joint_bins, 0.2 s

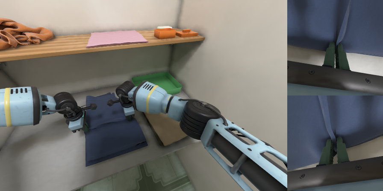R joints 100 -6 -83 52 -107 85 -49, 563 66 817, 0 4 -100, 96 28 1, 10. L joints 128 48 -127 101 -86 59 -24, 499 287 817, 1 -4 -100, -96 -28 0, 5. Torso joints 410. Base. Head -3 42. Camera 195 -4 1323, 74 -4 -67, -5 -100 0

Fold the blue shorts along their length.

129 128 129 129 129 129 129 13 122 132 138 128 124 135 128 0 130 128 128 128 128 128
